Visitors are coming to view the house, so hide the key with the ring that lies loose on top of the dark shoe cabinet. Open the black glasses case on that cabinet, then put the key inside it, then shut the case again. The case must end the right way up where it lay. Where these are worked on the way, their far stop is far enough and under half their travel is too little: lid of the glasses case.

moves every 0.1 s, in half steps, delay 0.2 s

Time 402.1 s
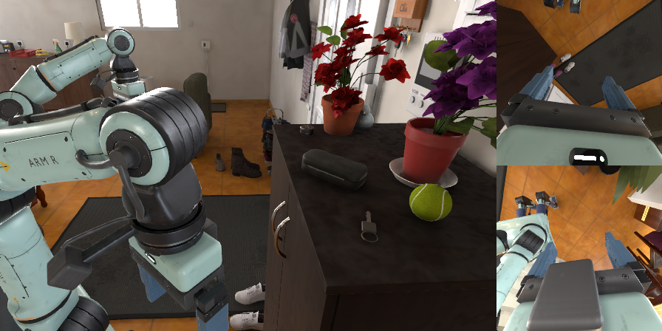C529 R479579303500600500574500433094e414549326 L414579457500600500426500567094e358556423

hold
R500496500e497496490 L500494500
R501482502e492486473 L501482502e499482502
R501464502e491470461 L501462502e499462502
R502446501e494458458 L502444501e499446504
R502432501e499450461 L502430501e502438506
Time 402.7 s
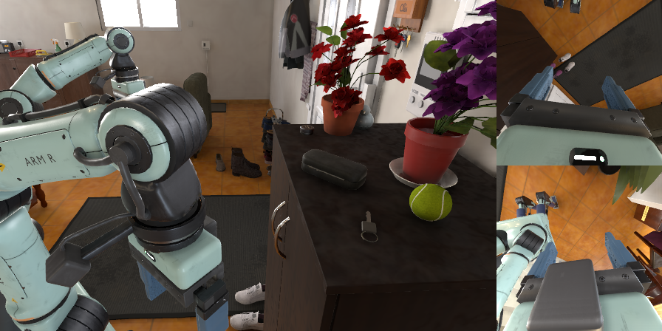C529 R479577303500600500574500433094e413548325 L414577457500600500426500567094e358555423

R503434503502500499500e499448469 L503432503502500499500e498434507
R502438501e500450477 L501438504e493432506
R501448502e497450484 L501446502e488432503
R500450500e498454486 L500448500e487432504
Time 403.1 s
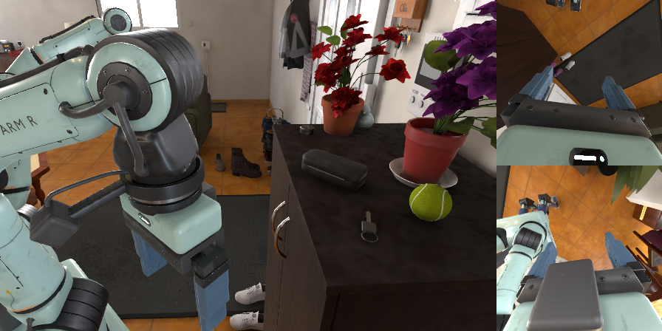C529 R480566304500600501574500433094e413540318 L414566458500600501426500567094e359546424

R500456500e498458486 L502454499e485434504
R499466498498500501500e496466487 L499468498498500501500e480438504
R497480497e496480487 L497486497
Re497494488
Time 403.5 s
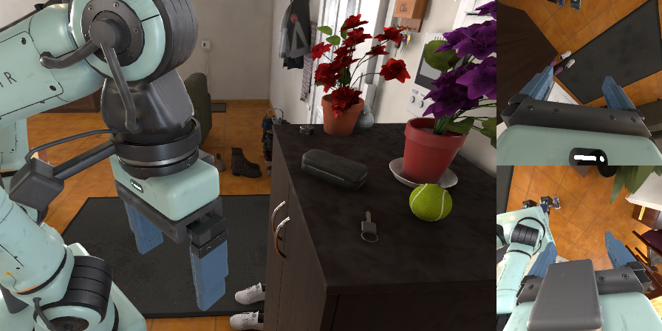C529 R479558304501600501574500433094e413533316 L414557458500600501426499567094e357535425

hold
hold
R496498495
hold
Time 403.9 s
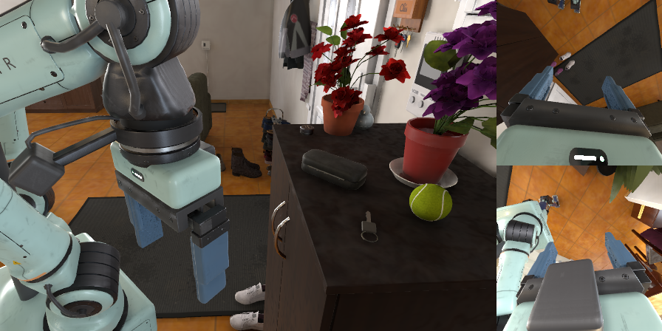C529 R479557304500600500574500433094e412530314 L414557458499600500426500567094e354529425

R506500507500500500489
R520502525502488499500
R541504555506470498500
R564506586510452497500
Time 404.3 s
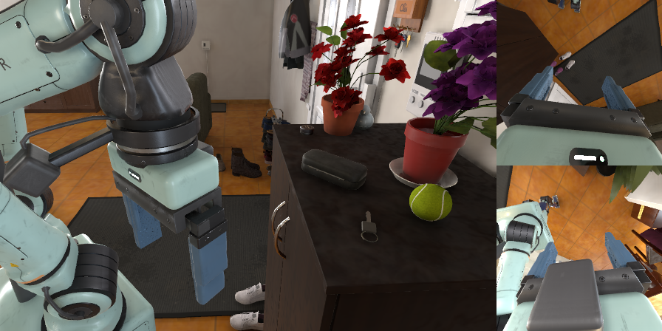C529 R480556304500600500574500433083e412530314 L414556458500600500426500567094e355530425

R578506604513444496500
R584508611513442494500
R582508610512444492500
R580508610512444492500
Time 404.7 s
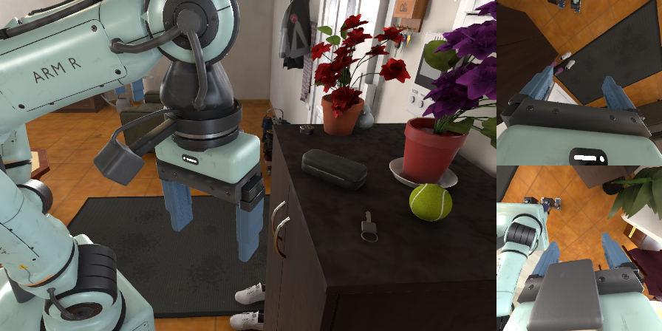C529 R490557317501600506589502455083e419530313 L414556457500600500426500567094e354530425

R579506608514444490500
R582506610514442490500
R582508610513442488500
R582508610513444488500
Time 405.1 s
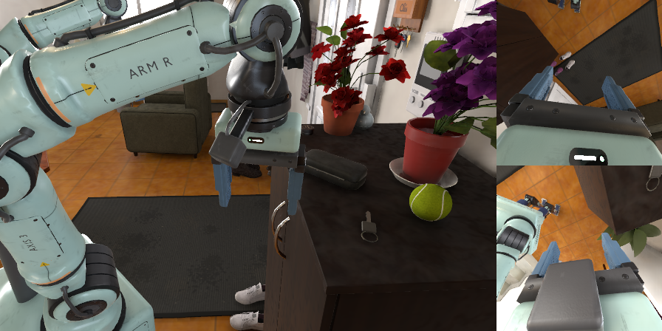C529 R503559336502599513599500486083e432529315 L414556457500600500426500567094e354530425

R581508608513444486500
R581506608512444484500 L500500500
R581506608512444484500
R582508610511446482500
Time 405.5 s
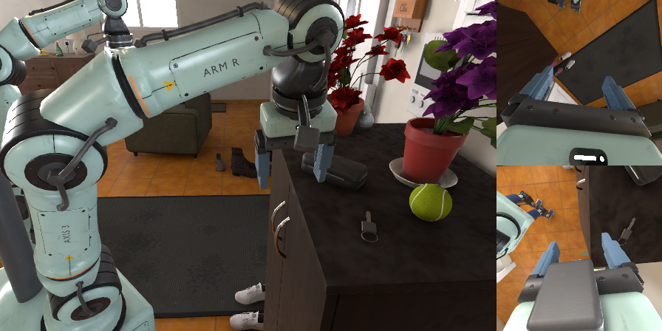C529 R517560354503598521598493519083e446530321 L414556457500600500426500567094e355530425

R581508608511446482500
R581508608511446480500
R581508608513446480500
R571516594511452480500
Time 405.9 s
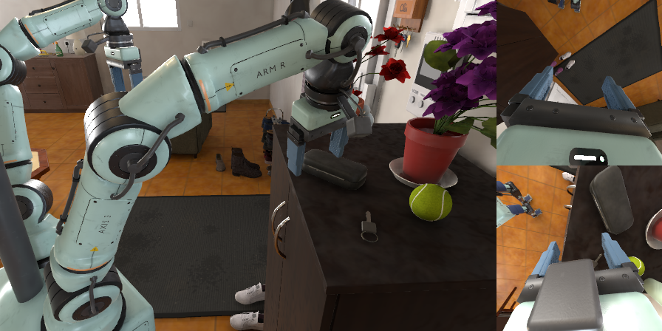C529 R531561372504596529585481549083e461533333 L414556457500600500426500567094e355530425

R559528575508464485500
R539528547505478490500
R521520523503490495500
hold
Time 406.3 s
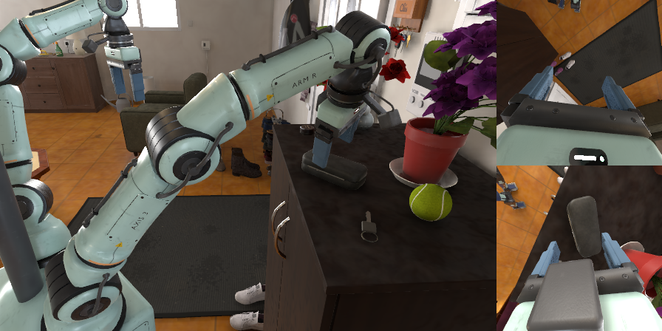C529 R542564387505593535567471568083e474542345 L414556457500600500426500567094e355530425

hold
hold
R501502502
R500518515500498500500
R501536527
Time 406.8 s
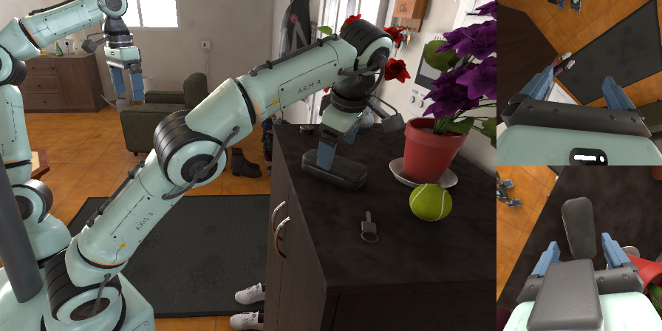C529 R544566389505593536565469569083e477544347 L414556457500600500426500567094e355530425

R501550531
R501552527500498500500
R501544518
R502534514
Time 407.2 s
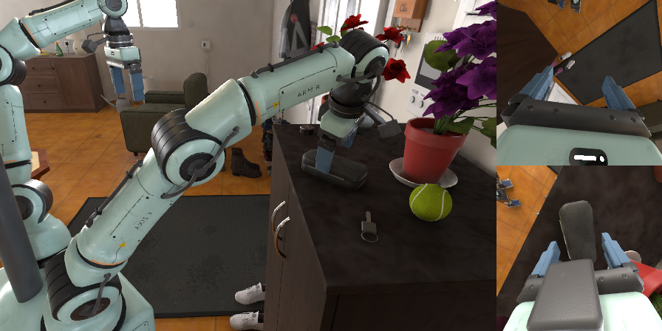C529 R544571393505593536564469570083e476543347 L414556457500600500426500567094e355530425

hold
R501510504
hold
hold
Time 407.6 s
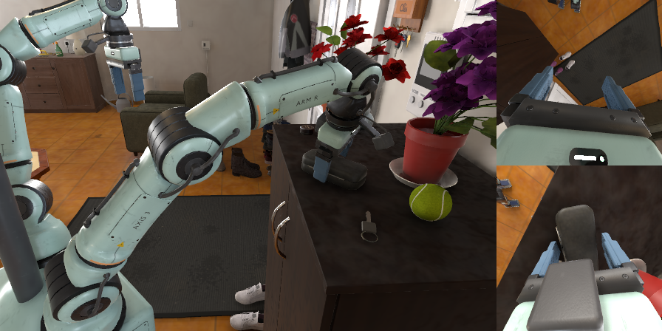C529 R544577395505593536564469571083e475542346 L414556457500600500426500567094e355530425

hold
R500500500500500500460
R500500500500500500460
R500500500500500500460
R500502500500500500490
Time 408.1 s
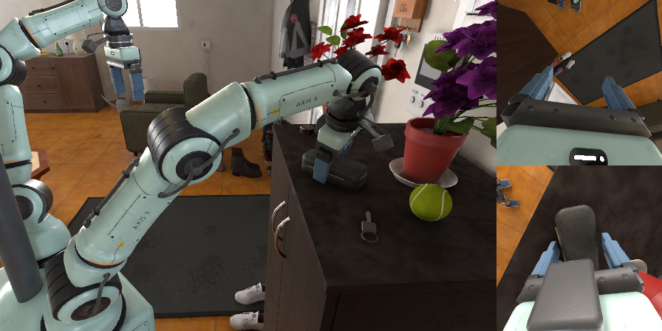C529 R544577395505593536564469570083e475542346 L414556457500600500426500567094e355530425

R502504501500500500490
R502502501500500500490
R502500501500502500490
R502500501500512500500
R503500503500526500500
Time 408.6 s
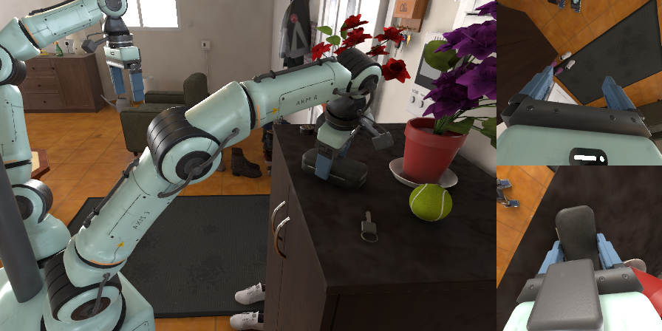C529 R544577395505593536564469570065e475542346 L414556457500600500426500567094e355530425

R503502503500544500500
R501502504500560500500
R503502503500570500500
R503504503500572500500
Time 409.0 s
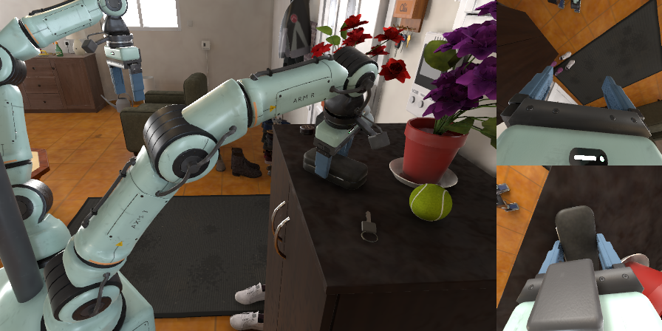C529 R545576396509593535572469562064e473541346 L414556457500600500426500567094e355530425

R505504503502574499500
R504504501502574499500
R504504501502574499500
R504504501500574500500
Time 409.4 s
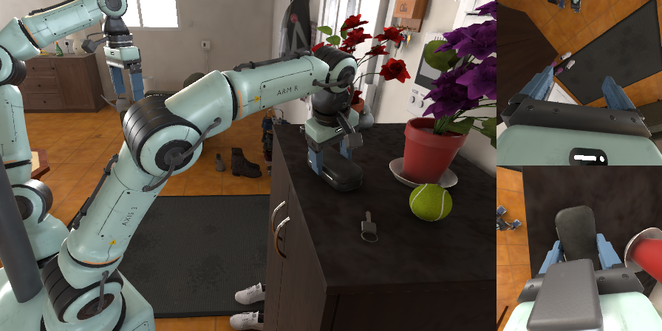C529 R545576396522593529591469529064e468537344 L414556457500600500426500567094e355530425

R505504503500574500500
R505504503500574500500
R504504501500574500500
R504504501500574500500
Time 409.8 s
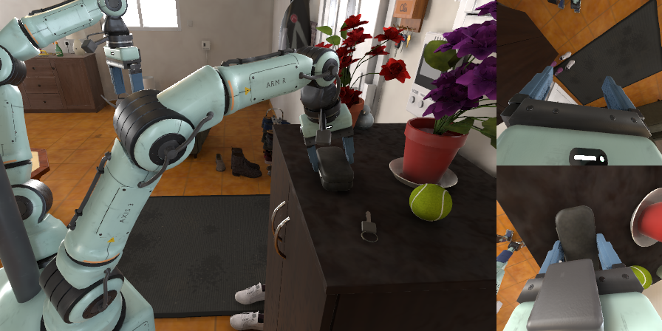C529 R546576396532593517595469489064e465536345 L414556457500600500426500567094e355530425

R506504498500576500500
R506504498499576498500
R506504498499574498500
R504504499500572500500
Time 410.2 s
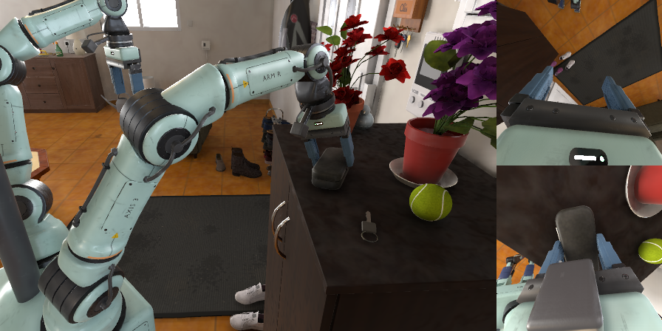C529 R546576396536593503582470451064e466537351 L414556457500600500426500567094e355530425

R504506499500562500500
R502508499500550500500
R502510499498530499500
R502510499498516499500
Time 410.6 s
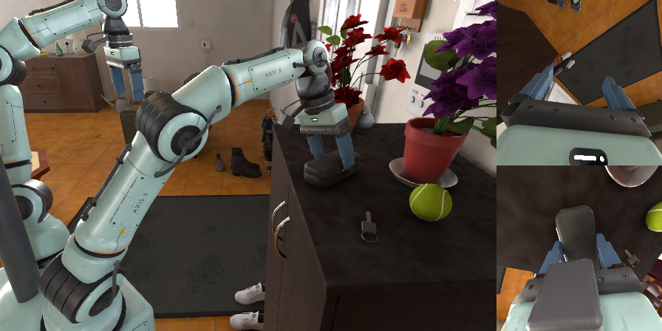C529 R547576395534593488556470423064e468540360 L414556457500600500426500567094e355530425

hold
hold
R502512501
hold
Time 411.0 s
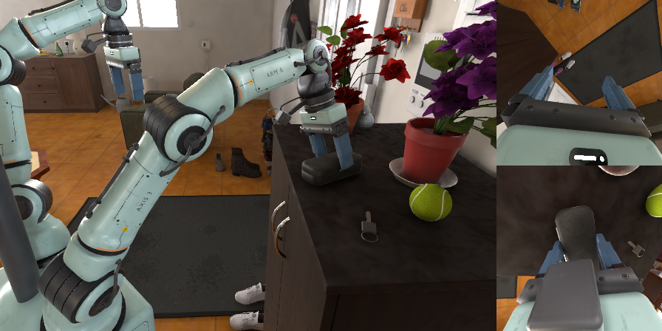C529 R547576395533593484546469416064e469542363 L414556457500600500426500567094e355530425

hold
hold
R502500501500500500500
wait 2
R502502499
hold
R500500500
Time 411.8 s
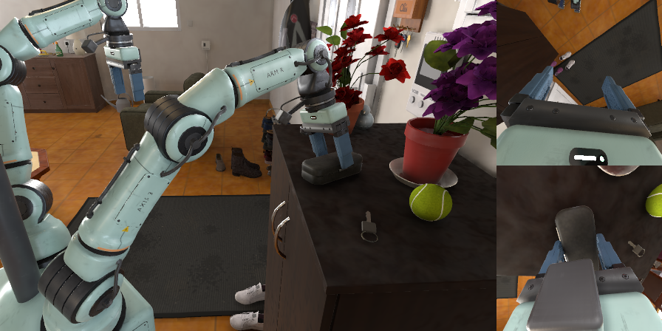C529 R547576395533593484545470416064e470542363 L414556457500600500426500567094e355530425

hold
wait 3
R500502500500500500519 L529502483505524496500
R500498500 L557504467512550492500
R495484504500502500500 L582506451516570489500
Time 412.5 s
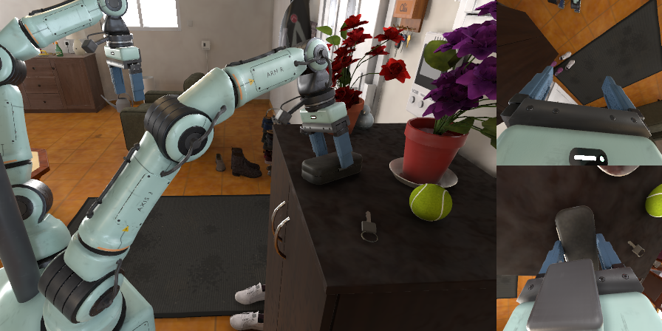C529 R547575395533593484545470416063e470542363 L414556457500600500426500567094e355530425

R487466506 L586506446518576489500
R477446509 L586506446518576489500
R475434501500498500500 L586506446519576486500
R482440468509484502500 L588506445519574486500
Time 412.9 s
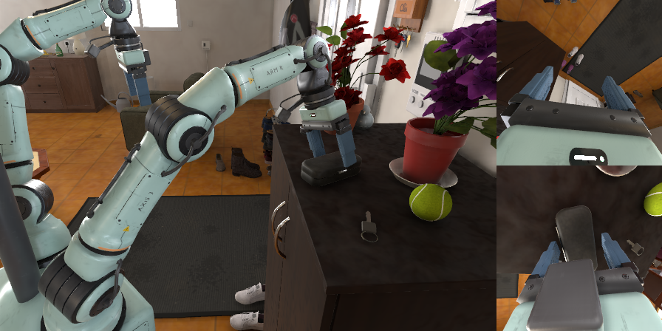C529 R546573396532593484545470416082e470543364 L425557451506600507451497587094e357529424

R497458430518468505500 L588506445521574488500
R509480395531454506500 L588504445524574491500
R518494380537446506500 L588502445529572494500
R520502375540442503500 L587504448534572494500
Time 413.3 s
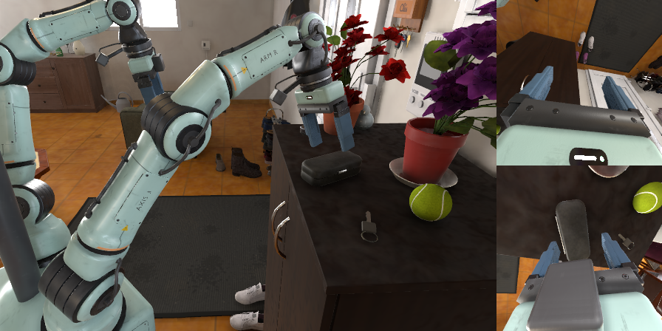C529 R543564392533594489551473418082e468540360 L440558442517598513493488599094e361529424

R520502375542440500500 L587504450536570494500
R520502375545442497500 L585504448536570494500
R520500375546442493500 L587504448536568494500
R521504379545446489500 L586504446538568495500
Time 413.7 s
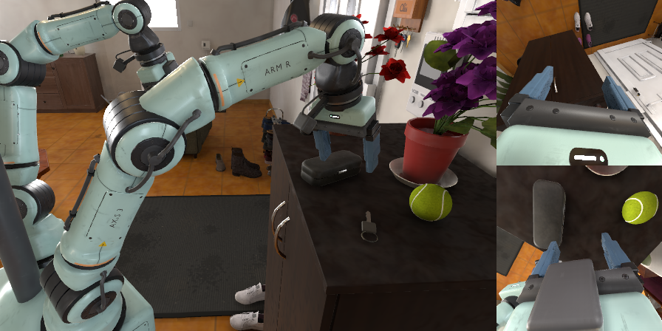C529 R546564372528594521576491435082e463535337 L454559433528594521533470590094e367529423

R521510392539450485500 L587504448539568497500
R519528434528464488500 L587502448541566499500
R516544477516478491500 L587502448546564501500
R507540504 L587502448549560503500
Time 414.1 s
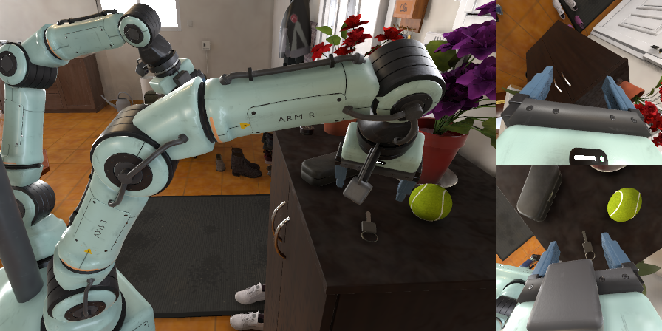C529 R549564351520583551592501461082e466537330 L469559424540588527563452561094e375530421

R504524507 L585502448551560504500
L585502448553558503500
L584502446553558503500
L586502446553558503500
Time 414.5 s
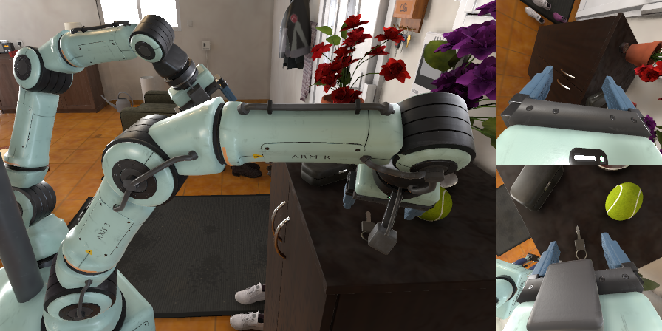C529 R551570348518579559596500471082e469539328 L484560416550580534579443520094e385531418

L586502446554556505500
L587502448557554509500
L586502446559550510500
L586502446562548513500
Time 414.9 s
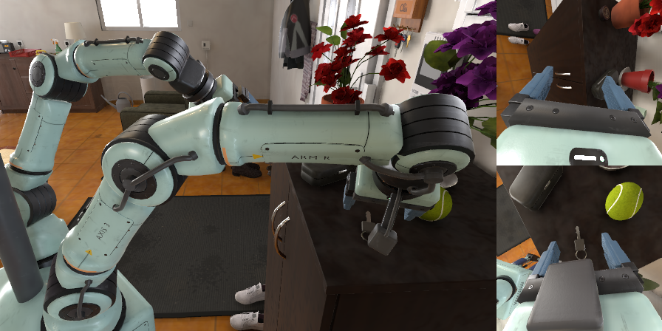C529 R551570349518579559596500471082e469539329 L498560407560570538580446475094e396535413

L584502446562546513500
L584502446565544515500
L585502448564544513500
L587506448562542513500
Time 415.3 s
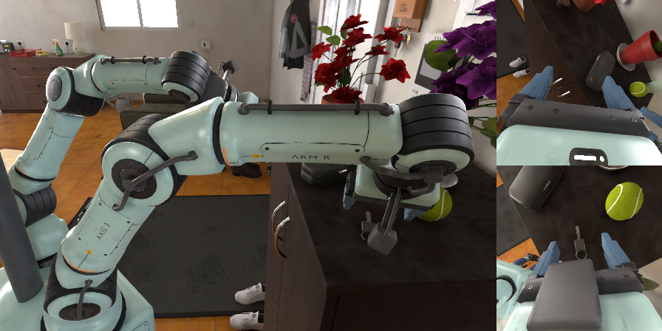C529 R551570349518579559596500470082e469539329 L512560397567561543570467437094e408540405

L587510454558540512500
L576526474542528509500
L559536495526518503500
L535532506
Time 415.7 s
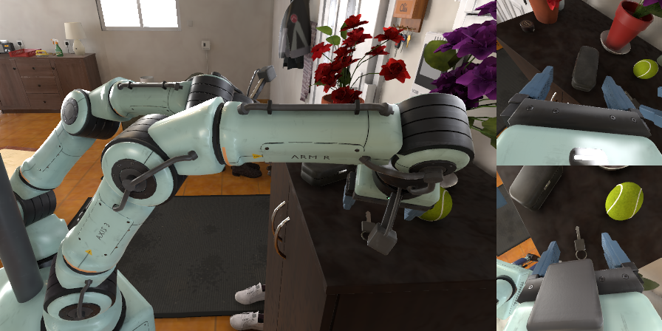C529 R551570349518579559596500470082e469539329 L527561389573551546553500415094e419550394

hold
L503504503500500500500
hold
hold
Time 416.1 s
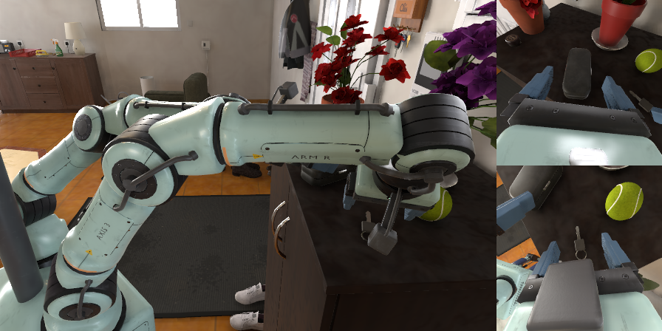C529 R551570349518579559596500471082e469539329 L535566388576546546546511412094e423555391

hold
R499518511500500500477 L518514511
R499534519 L533528522500498500500
R500546523 L536540523
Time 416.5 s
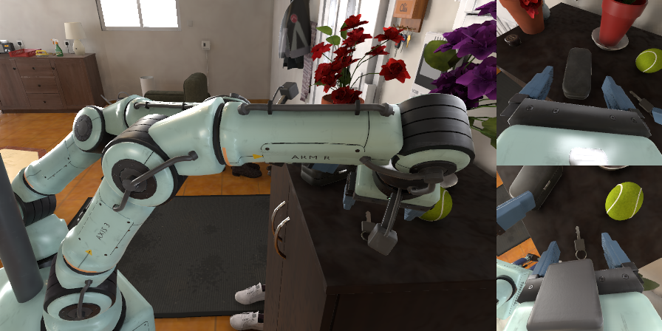C529 R551570348518579559596500471082e469539329 L535566388576547546547511412094e423555391

R504544520 L523538514
R501538510 L508524506
R500528506
R499518502
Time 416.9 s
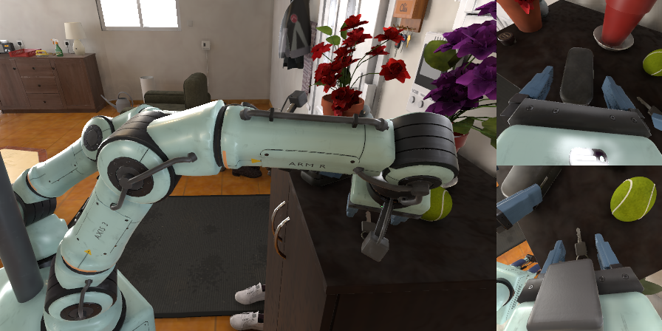C529 R552577352518579559596500470059e467538329 L540571391575547546547511413094e427560390

hold
hold
hold
R499502498500500500460 L500500500500500500460
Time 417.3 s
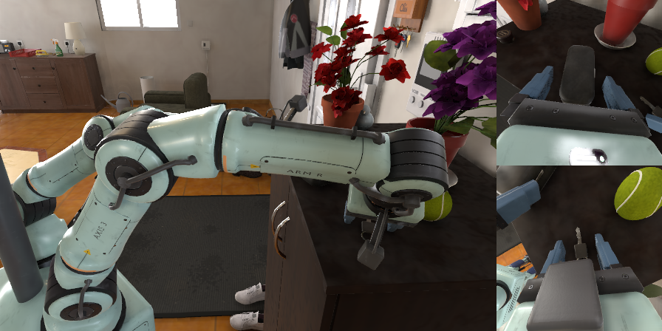C529 R552580352518579559596500471059e467537329 L540573392575547546547511413094e427560391

R499502498500500500460 L500502500500500500460
R499504498500500500460 L500504500500500500460
R502500499500500500473 L502508499498500501460
R502486499 L502508499493500496490
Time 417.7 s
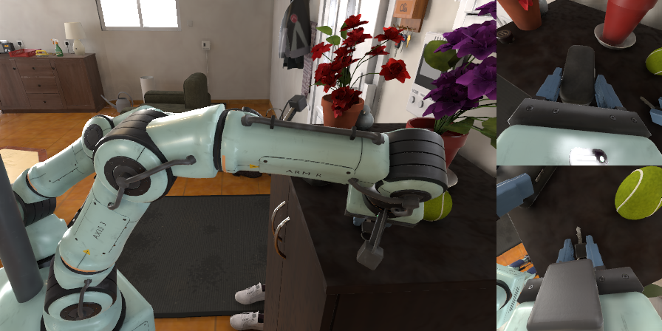C529 R551580352518579559596500471022e467537329 L539572392575547546547511413062e427560391

R502468499 L501506502485500492490
R501452502 L501502502476500488490
R502446506500502500500 L501500502466500485500
R501452516502510501500 L499498504461500482500
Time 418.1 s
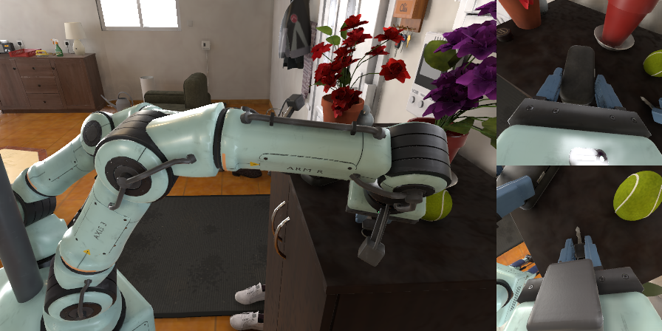C529 R551577352518579559596500470022e467537329 L539572392577546545548506412062e426559393

R500460527503516503500 L499498504457500479500
R497472534503522503500 L497498505457500479500e476474553
R496482537504524505500 L497500505456500477500
R496490537503526503500 L498500507457500479500
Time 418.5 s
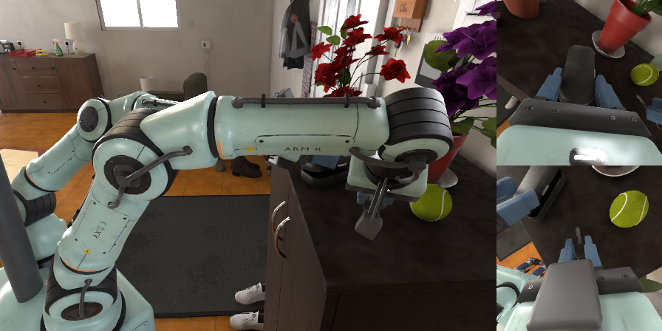C529 R551570355521578558594501465022e466537329 L539570393582546535547482414062e423554399

R495494539505526503500 L498502507457500479500
R495496539503526503500 L498502507457502479500
R496496537504524505500 L498502507456500477500
R496496537504524505500 L498504507456500477500
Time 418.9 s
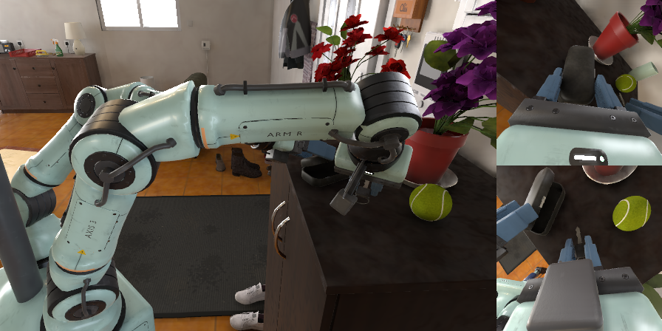C529 R550568361528578556587504452022e461534328 L538569395588542524543456421062e418550407

R496498537504524505500 L496504509457500479500
R495498539505526503500 L496506509457500479500
R496498537503526503500 L496506509457500479500
R495498539503524503500 L496508509458500479500
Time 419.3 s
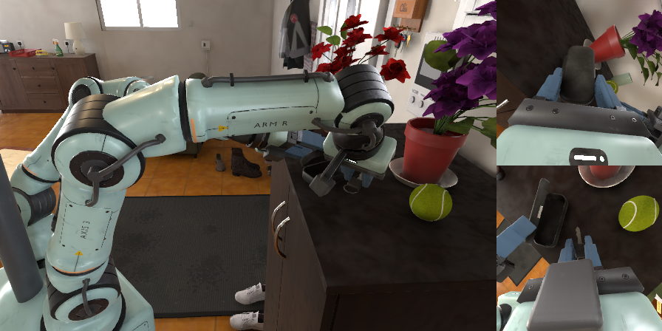C529 R549567368533578554579507440022e457533327 L537568396593534515535433435062e413546413

R496498537503524503500 L496510509458500479500
R495500541503524503500 L496512509458502479500
R493500542505524503500 L496512509458502479500
R492502546503524503500 L496514509458502479500
